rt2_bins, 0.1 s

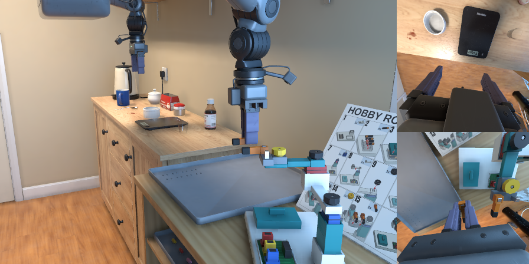R 303 -509 215, 2 -3 -100, -27 -96 3, 14. L 319 473 283, 0 0 -100, 0 -100 0, 94. Base. Camera -132 -1178 441, 40 88 -26, 91 -42 0

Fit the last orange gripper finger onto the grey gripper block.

0 124 117 136 127 127 123 254 128 128 128 128 128 128 0 128 128 128
